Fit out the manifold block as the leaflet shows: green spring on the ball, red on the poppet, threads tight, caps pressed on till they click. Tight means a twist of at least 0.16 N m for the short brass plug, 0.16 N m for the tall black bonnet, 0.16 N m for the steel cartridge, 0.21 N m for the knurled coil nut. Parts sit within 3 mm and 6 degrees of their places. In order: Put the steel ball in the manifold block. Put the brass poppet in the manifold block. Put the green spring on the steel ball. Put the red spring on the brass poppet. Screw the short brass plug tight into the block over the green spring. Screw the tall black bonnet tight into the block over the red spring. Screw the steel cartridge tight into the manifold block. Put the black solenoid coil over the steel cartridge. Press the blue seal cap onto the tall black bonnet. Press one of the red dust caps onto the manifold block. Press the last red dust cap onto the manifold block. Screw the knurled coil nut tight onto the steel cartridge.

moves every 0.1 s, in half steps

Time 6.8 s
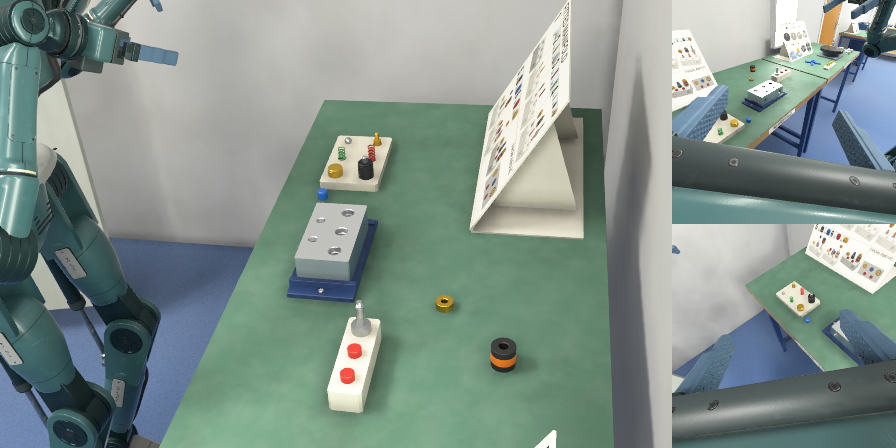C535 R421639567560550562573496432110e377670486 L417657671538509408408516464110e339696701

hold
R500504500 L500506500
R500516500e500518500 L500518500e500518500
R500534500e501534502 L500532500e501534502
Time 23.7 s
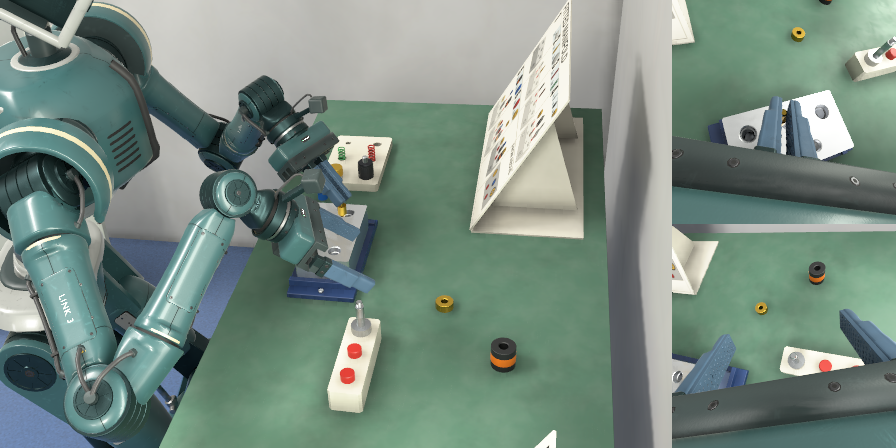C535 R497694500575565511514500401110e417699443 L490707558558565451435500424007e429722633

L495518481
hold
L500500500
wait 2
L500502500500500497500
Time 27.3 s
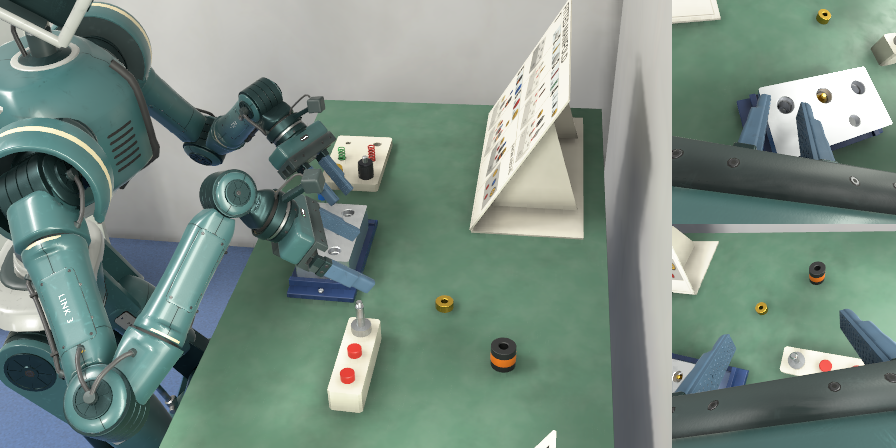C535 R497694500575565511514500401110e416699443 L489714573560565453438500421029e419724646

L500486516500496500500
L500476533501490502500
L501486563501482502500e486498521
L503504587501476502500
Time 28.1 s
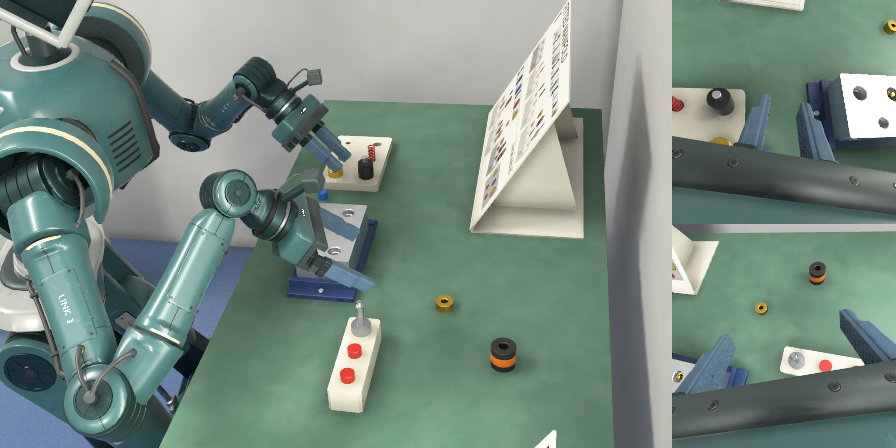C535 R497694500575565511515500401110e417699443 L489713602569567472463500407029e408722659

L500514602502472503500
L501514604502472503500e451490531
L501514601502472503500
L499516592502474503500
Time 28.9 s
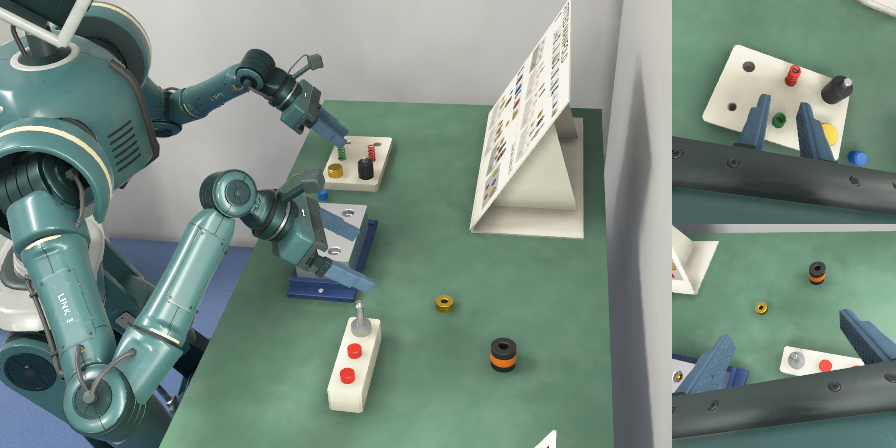C535 R497694500575565511515500401110e416699443 L489720634572570494492500400029e392719669

hold
hold
L500512497
L500522497
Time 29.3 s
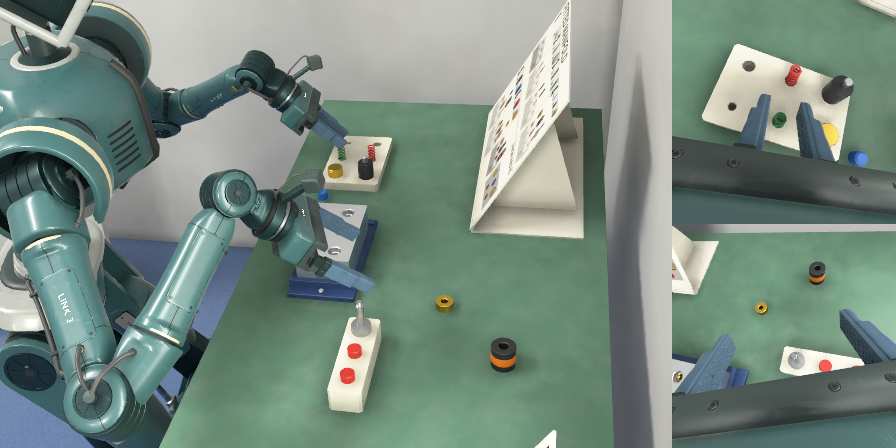C535 R497694500575565511514500401110e416699443 L489721633572569494492500400029e391720668

L500524500
L500520500
L500514500
hold
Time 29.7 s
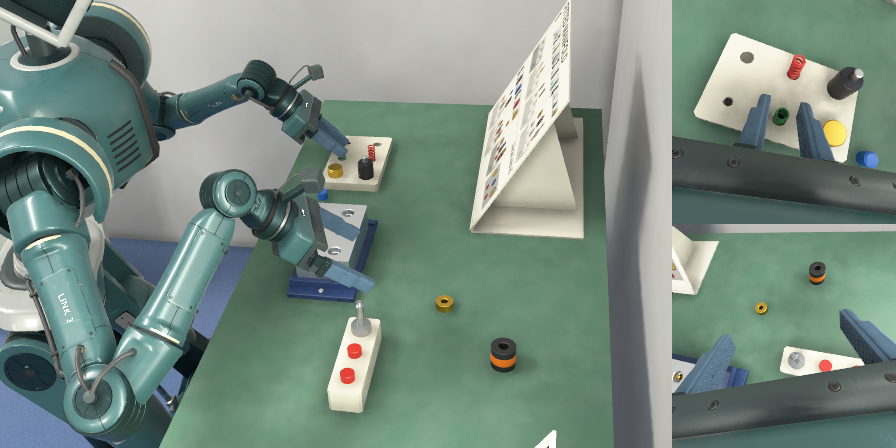C535 R497694500575565511514500401110e416699443 L489726633572570494492500400029e389720668

L500500500
L500498500500500500478
hold
hold
L500500500
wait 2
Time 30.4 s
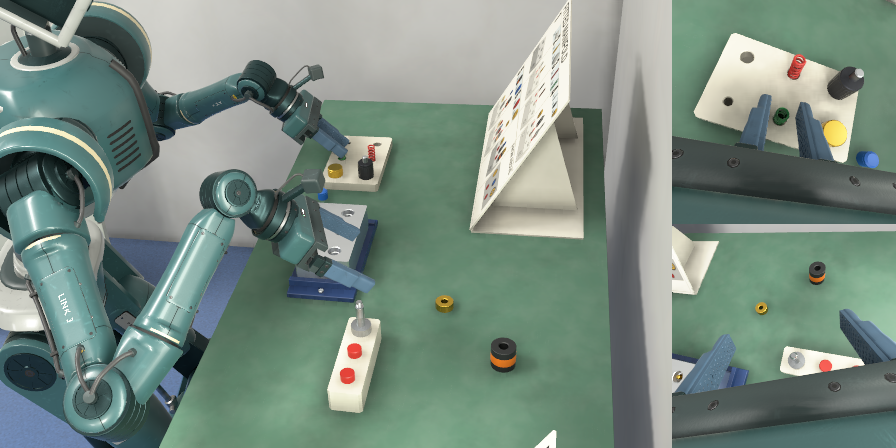C535 R497694500575565511514500401110e416699443 L489725633572570494492500400023e389720668

hold
hold
hold
hold
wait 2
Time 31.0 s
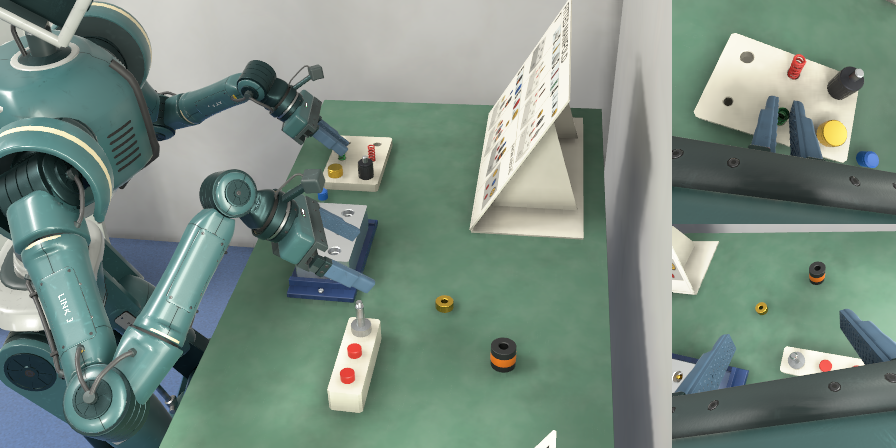C535 R497694500575565511514500401110e416699443 L489726633572570494492500400013e389720668

L500472497
L501446489500502500500
L502442458501510502500
L504454425501518502500
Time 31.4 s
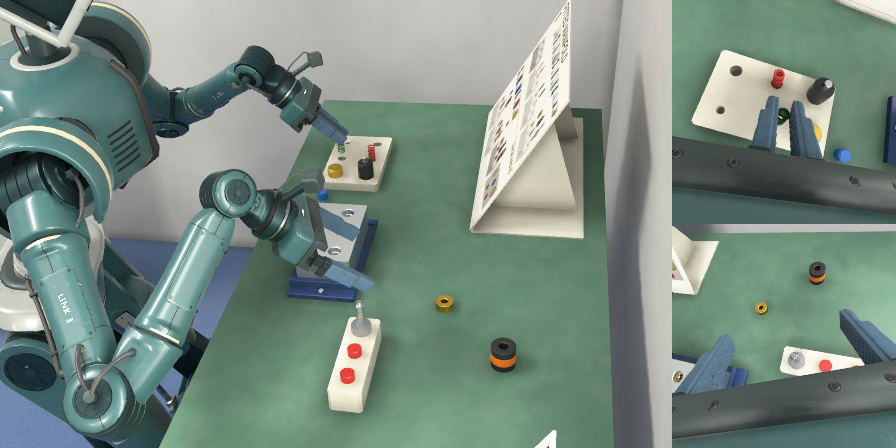C535 R497694500575565511514500401110e416699443 L489716627571570492487501401013e396719668

L507468400500522500500
L507480387499526498500
L506486383499528498500
L506486383500528500500e565510441
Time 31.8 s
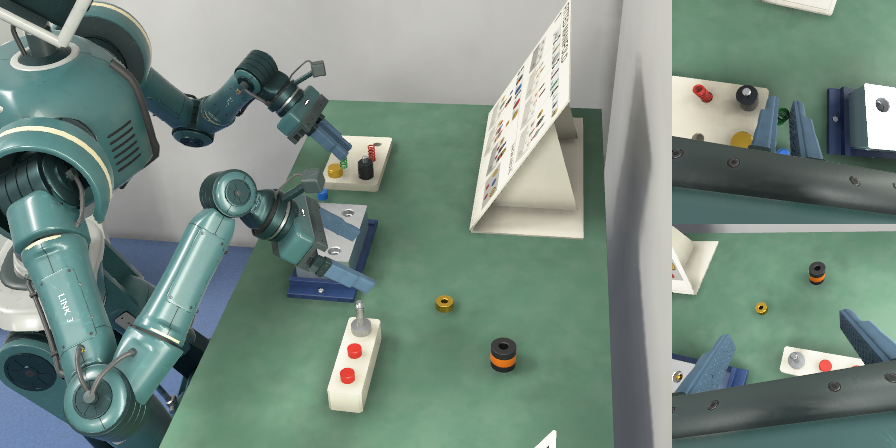C535 R497694500575565511514500401110e416699443 L491712603568570478469501405013e411721659

L506486383500528500500e565508433
L505486381498528501500
L505486384498528501500
L503488391499526498500
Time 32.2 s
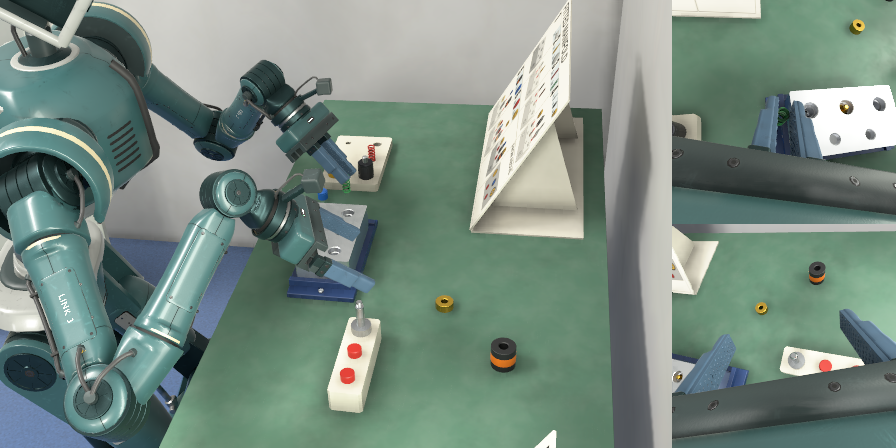C535 R497694500575565511514500401110e417699443 L492709578562570465450501413013e425721645

L502502419499520498500
L501514453498512501500
L501512479498506501500
hold
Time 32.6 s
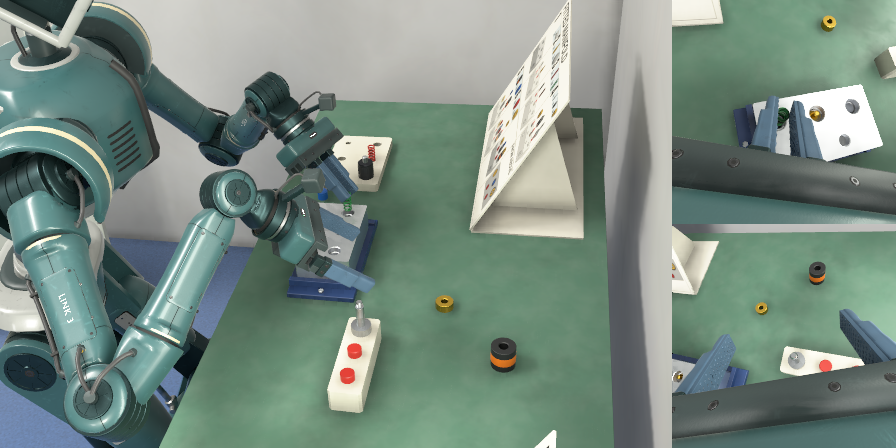C535 R497694500575565511514500401110e417699443 L492710568559570460443500418013e428721639

hold
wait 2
L500504503
L498510504
L500512503
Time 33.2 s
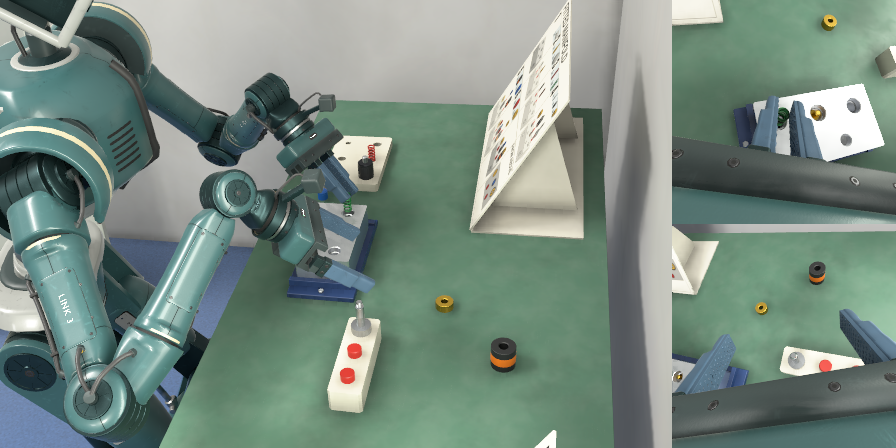C535 R497694500575565511514500401110e416699443 L492711569559570460443500417013e428721640

L500514500
L500518500
L500522500
L500522500
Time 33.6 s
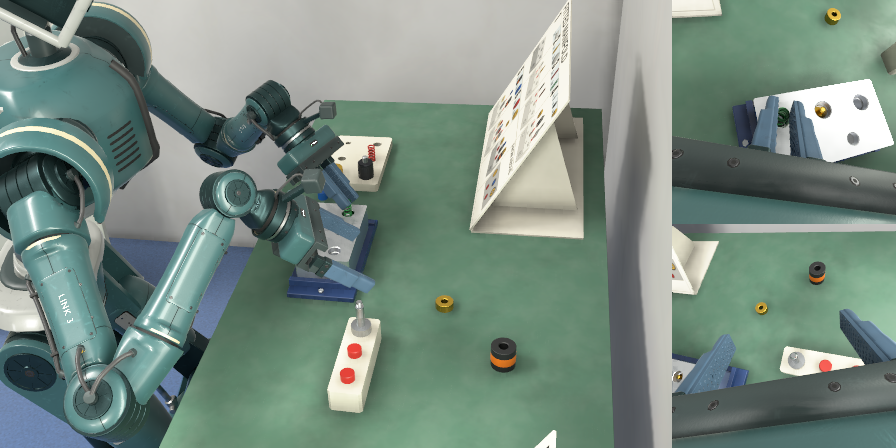C535 R497694500575565511514500401110e416699443 L492715569559570460443500418013e425722640

L498522501
L498514501
hold
hold
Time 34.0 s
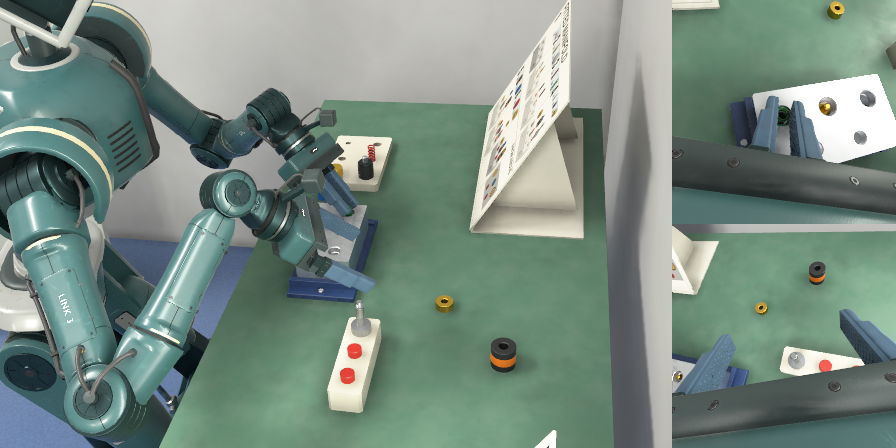C535 R497694500575565511514500401110e416699443 L492718569559570460443500418013e424723641

hold
hold
L500500500500500500514
L500500500500500500511
hold
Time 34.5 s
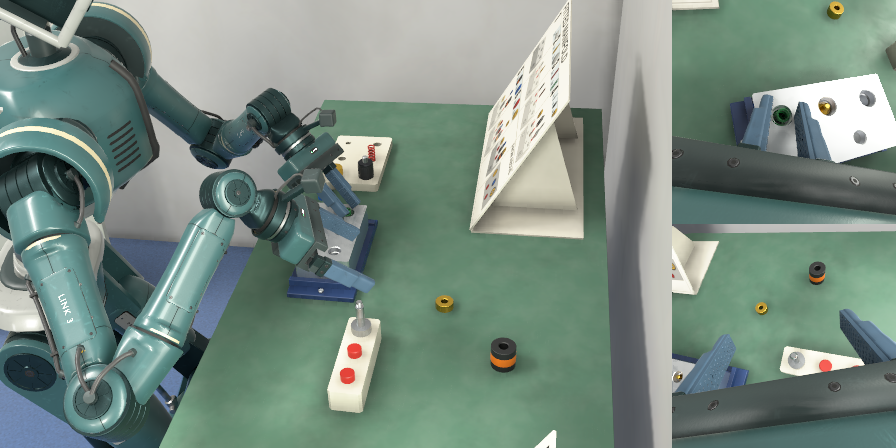C535 R497694500575565511514500401110e416699443 L492718569559570460443500418024e423723641

hold
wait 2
L502474509500498500500e509496493
L505452522500494500505
L511462555499486498500
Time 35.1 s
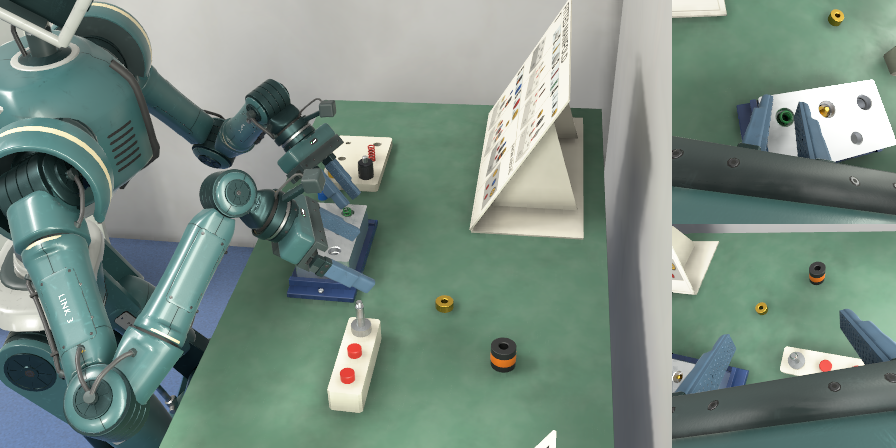C535 R497694500575565511514500401110e416699443 L492713571560570461445500416027e425722640

L519486592499478496500
L521496611499472496500
L521498611499472496500
L521500611500472497500
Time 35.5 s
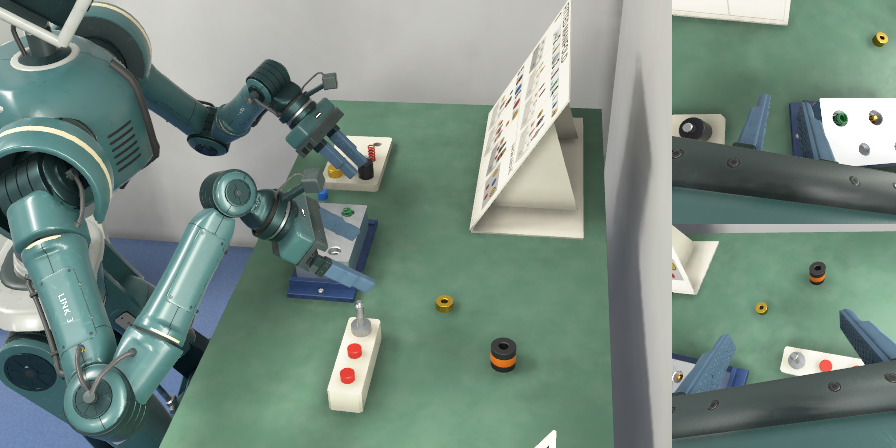C535 R497694500575565511515500401110e416699443 L496711593568567472461501408029e419721652

L523500612500472497500e462496543
L523498612499472496500
L520502612499472496500
L519510605500474497500
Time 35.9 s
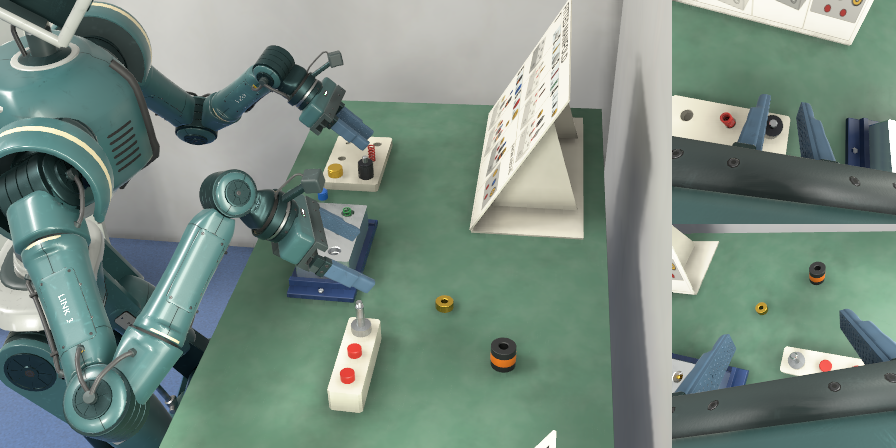C535 R497694500575565511515500401110e416699443 L501710617575565486481501402029e411719661

L516522592500476497500
L510534558500484497500
L503540526
L501528507500498500500
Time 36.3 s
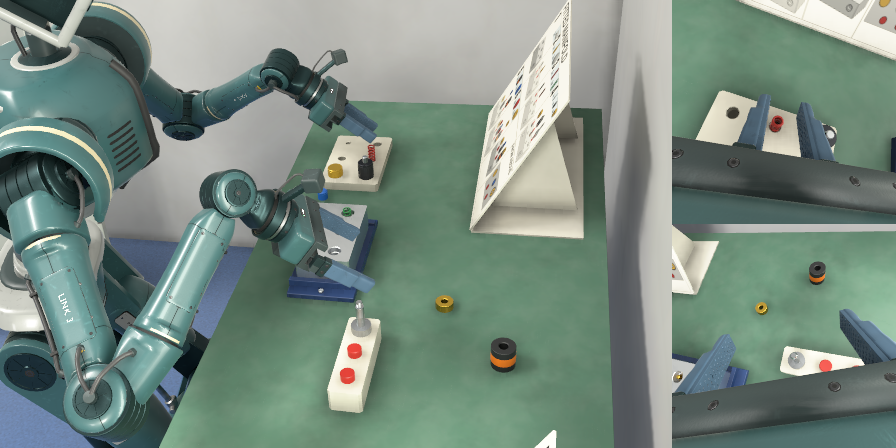C535 R497694500575565511515500401110e416699443 L503717630577564495492501400029e404720665

hold
hold
hold
L500512497
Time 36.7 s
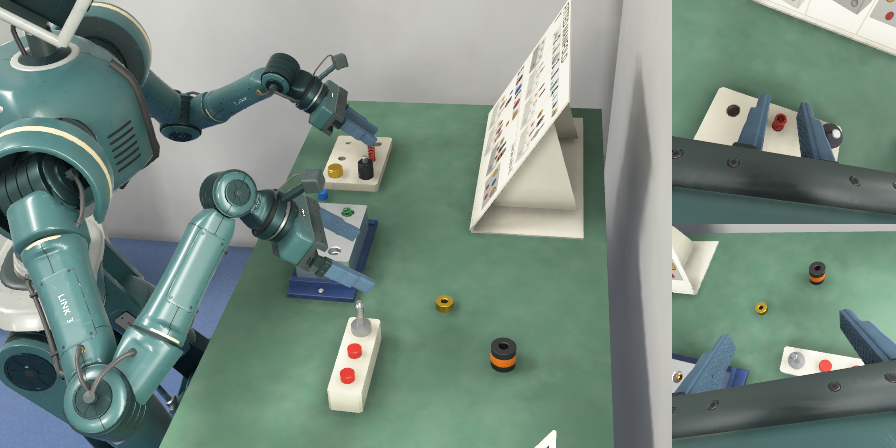C535 R497694500575565511514500401110e416699443 L503718631577564495493501400029e403720665

L500526497
L499530498
L499526498
L500516500
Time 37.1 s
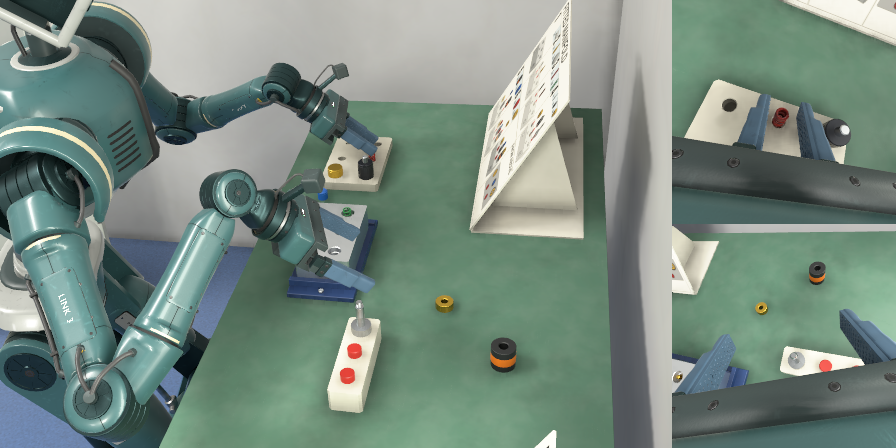C535 R497694500575565511514500401110e416699443 L503724630577564495493501400029e401721664

hold
hold
L498500501500502500477
hold
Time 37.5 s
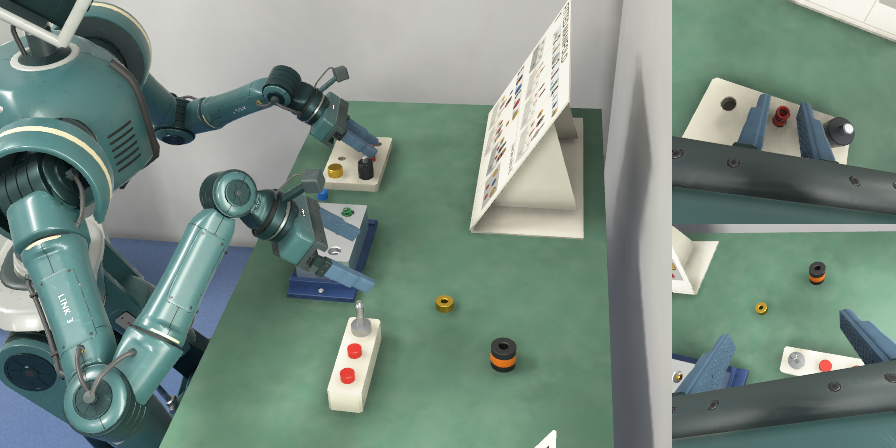C535 R497694500575565511514500401110e416699443 L503725630576564494492501400025e400721664

L500500500500500500500
hold
hold
hold
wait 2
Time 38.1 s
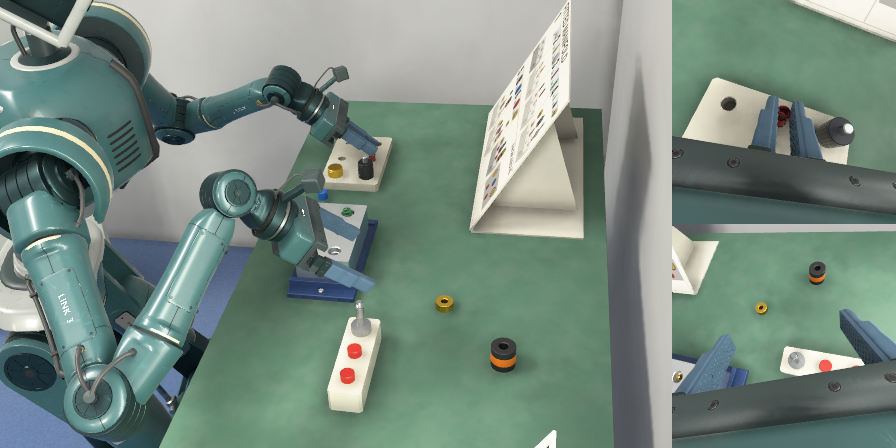C535 R497694500575565511514500401110e416699443 L504724630577564495492501400013e400721664

L500476500
L500450497
L498434491500502500500
L498430481500504500500
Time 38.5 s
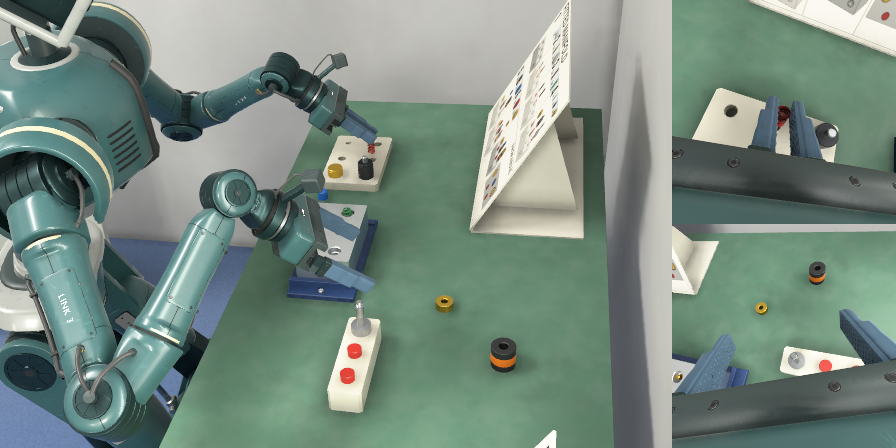C535 R497694500575565511514500401110e416699443 L503716629577564494492501400013e405719665

L495434465500508500500
L491440446500514500500
L487456426500520500500e549496474
L486470412500524500500e544502465
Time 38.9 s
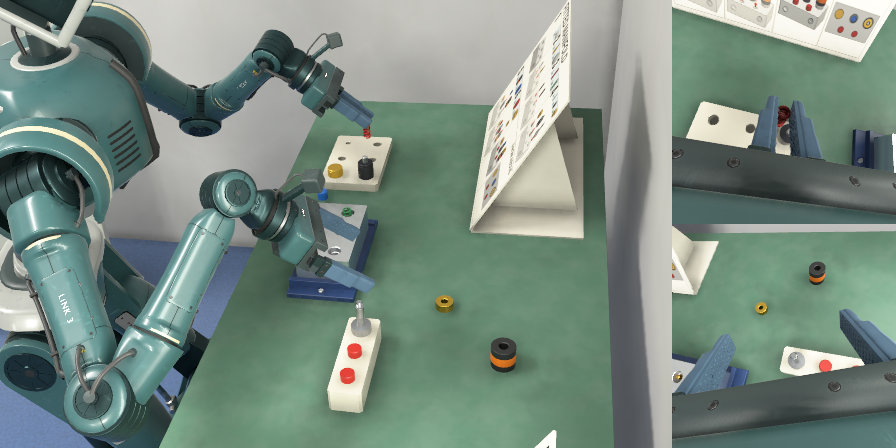C535 R497694500576565511514500401110e416699443 L501703618576564487482501402013e415717662

L482484400500526500500
L481494395500526500500
L480500394500526500500
L480500391498528501500
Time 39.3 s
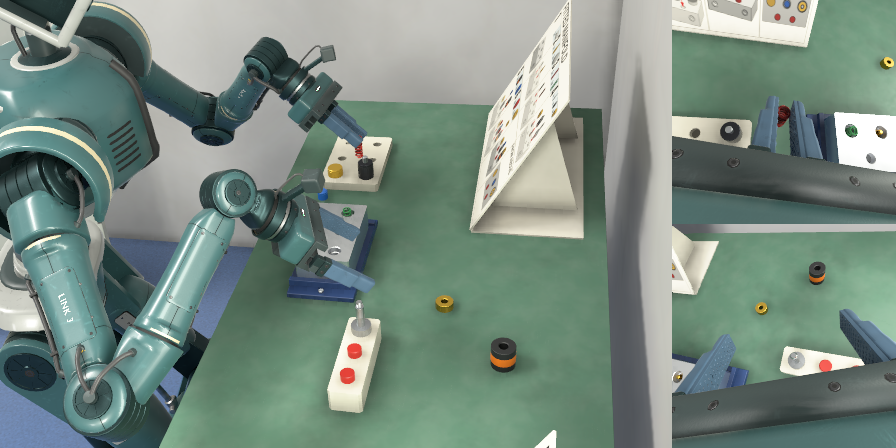C535 R497694500575565511514500401110e416699443 L497701596572564473464501407013e423718653

L480498394498528501500
L480500394500528500500
L478500395499526498500e526506443
L478502395497526500500e522506441
